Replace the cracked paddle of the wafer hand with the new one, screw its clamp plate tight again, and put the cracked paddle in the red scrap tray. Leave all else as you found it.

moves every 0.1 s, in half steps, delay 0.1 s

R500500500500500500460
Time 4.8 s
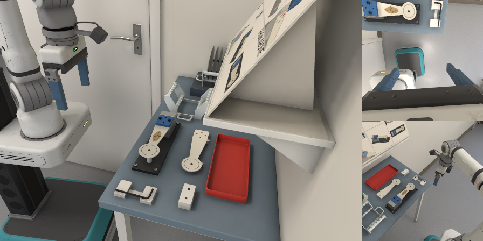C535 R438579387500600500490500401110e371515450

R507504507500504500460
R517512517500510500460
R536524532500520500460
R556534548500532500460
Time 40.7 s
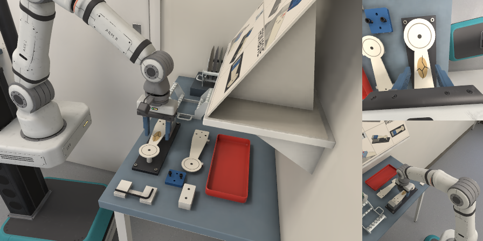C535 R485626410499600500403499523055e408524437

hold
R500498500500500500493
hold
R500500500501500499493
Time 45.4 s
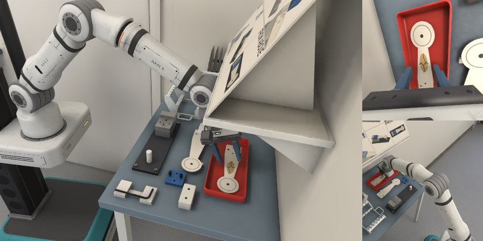C535 R539629391539592491411540521048e436545426

R424484525503500511508
R425500536505500524500
R433510544508502535500
R449520551511502541500
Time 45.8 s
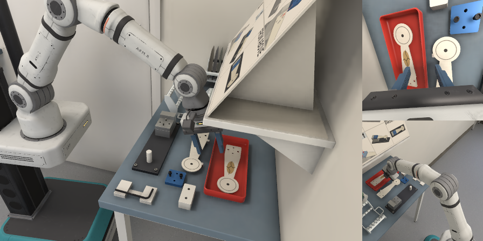C535 R526626396532594492408533522056e427537430

R460520548512502542500
R470518538509500537500
R481512529508500527500
R489506514503500514500
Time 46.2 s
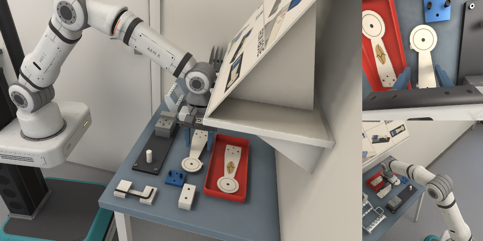C535 R517630406504600499403504524056e431539431

hold
R499500501
hold
hold
R501506501501498501500
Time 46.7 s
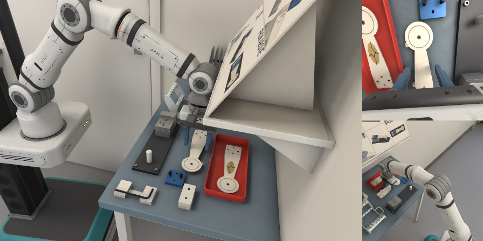C535 R516631407500600500403500524056e433541432

R502514504
R502522504
R500520503
R500512500
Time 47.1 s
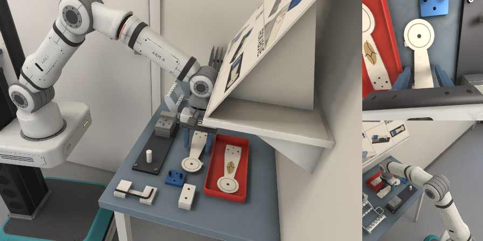C535 R517634408499600500403499524056e434542432

R500504500
R500500500
R500500500500498500493
hold
hold
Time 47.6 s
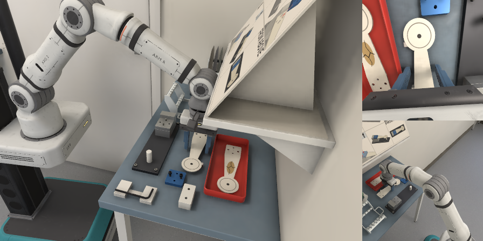C535 R517635407499600500403499523056e435542431

R500498500500500500493
hold
R500500500500500500493
hold
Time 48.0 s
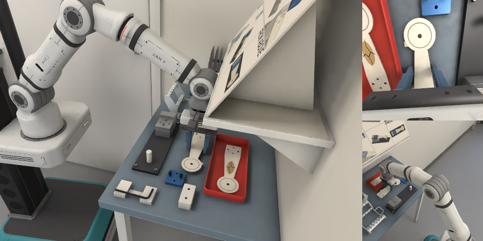C535 R517635407499600500403499523043e435542431

R500500500500500500493
hold
R500500500500502500493
hold
hold
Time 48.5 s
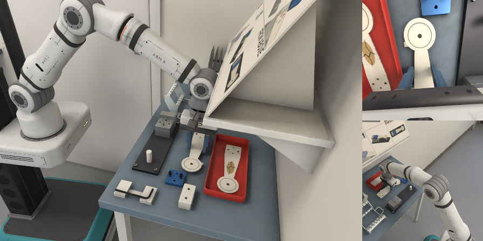C535 R517635407499600500403499523039e435542431

R497484500
R489466500
R468446502
R442440506
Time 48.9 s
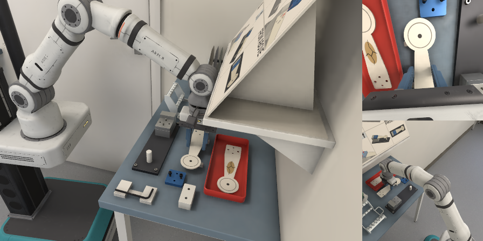C535 R515631408499600500403499523039e434541432

R421440508
R410452508
R404472508
R407492508
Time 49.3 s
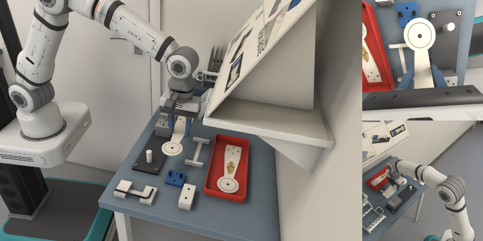C535 R500621409500600500403500524039e420531435

R424500508
R446502504
R470500502
hold
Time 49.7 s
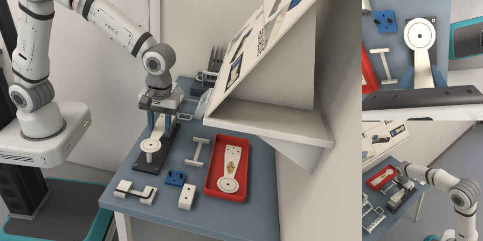C535 R486621410499600500403499523039e408524438

hold
hold
hold
R501508501500498500500
R501516501
